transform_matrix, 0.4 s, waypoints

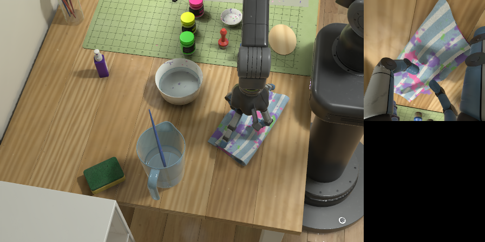R 303 215 35, 0 0 -100, 88 -47 0, 34, tips 0 -25 132, 113 0 130, 0 25 132, -114 0 129. Camera 278 918 1226, 15 -48 -86, -98 -19 -6
matrix: 0.466 0.885 -0.001 0.303 0.885 -0.466 0.002 0.215 0.002 -0.002 -1.000 0.035; gripper: 0.034; thumb: 0.000 -0.025 0.132; index: 0.113 0.000 0.130; middle: 0.000 0.025 0.132; ring: -0.114 0.000 0.129

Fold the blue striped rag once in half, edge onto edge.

matrix: 0.029 0.999 -0.039 0.335 1.000 -0.030 -0.006 0.264 -0.007 -0.039 -0.999 0.086; gripper: 0.035; thumb: 0.000 -0.025 0.133; index: 0.115 0.000 0.129; middle: 0.000 0.025 0.133; ring: -0.115 0.000 0.130
